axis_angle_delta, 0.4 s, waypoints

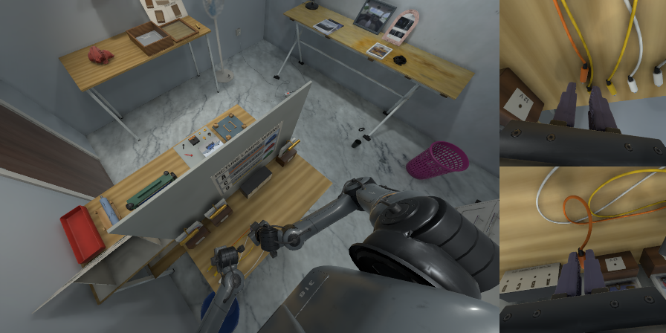R 251 -107 137, 35 1 -94, -3 100 0, 11. L 264 113 59, 15 31 -94, -90 44 0, 22. Base. Camera 207 -40 979, 33 -28 -90, -65 -76 0

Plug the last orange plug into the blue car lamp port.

right position: 0.0 0.0 0.0; gripper: 0.0
left position: 0.5 -0.1 -3.8; rotation: -0.84 0.36 0.41 10.2
base: 0.0 0.0 0.0
